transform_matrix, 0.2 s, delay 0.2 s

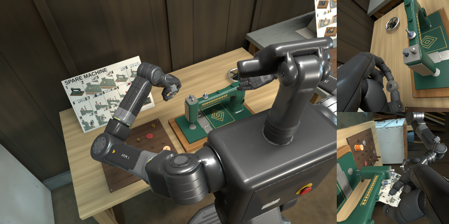R 400 -213 281, 66 32 -68, -27 95 18, 10, tips 15 29 124, 15 64 125, 6 43 75, -10 40 66, -22 39 59. L 486 84 273, 5 5 -100, -45 89 2, 9, tips 18 -29 106, 18 -62 108, 6 -45 62, -10 -43 56, -22 -42 51. Base. Camera -245 318 1036, 64 -18 -75, -36 -93 -8
right matrix: -0.703 -0.270 0.658 0.400 -0.062 0.945 0.321 -0.213 -0.709 0.185 -0.681 0.281; gripper: 0.010; thumb: 0.015 0.029 0.124; index: 0.015 0.064 0.125; middle: 0.006 0.043 0.075; ring: -0.010 0.040 0.066; little: -0.022 0.039 0.059
left matrix: -0.892 -0.448 0.054 0.486 -0.446 0.894 0.055 0.084 -0.073 0.025 -0.997 0.273; gripper: 0.009; thumb: 0.018 -0.029 0.106; index: 0.018 -0.062 0.108; middle: 0.006 -0.045 0.062; ring: -0.010 -0.043 0.056; little: -0.022 -0.042 0.051
base: 0.000 0.000 0.000

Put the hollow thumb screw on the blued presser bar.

right matrix: -0.702 -0.270 0.659 0.400 -0.062 0.945 0.321 -0.213 -0.709 0.184 -0.681 0.280; thumb: 0.015 0.030 0.124; index: 0.015 0.065 0.126; ring: -0.010 0.040 0.065
left matrix: -0.908 -0.416 0.057 0.481 -0.412 0.909 0.062 0.031 -0.077 0.033 -0.996 0.276; gripper: 0.000; thumb: 0.018 -0.031 0.105; index: 0.019 -0.056 0.105; middle: 0.006 -0.045 0.063; ring: -0.011 -0.042 0.056; little: -0.021 -0.041 0.052
